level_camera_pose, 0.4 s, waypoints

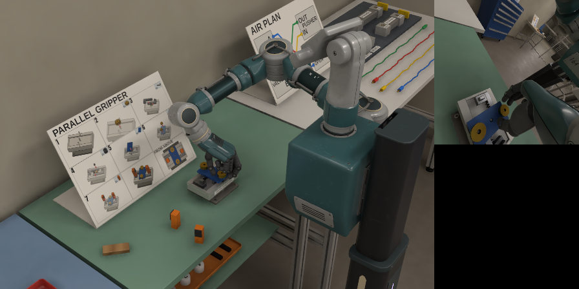R 10 1085 1365, -1 100 -2, 99 1 -14, 33, tips 15 23 124, 24 70 125, 6 71 125, -10 40 66, -21 39 59. Base. Camera 1162, 0 59 81, 100 0 0
R503771591499600498599501486033t500500500i500500500m500500500r500500500l500500500 B500500500

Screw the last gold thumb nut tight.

R503772591499600499599501486024t500503500i499495500m500495500
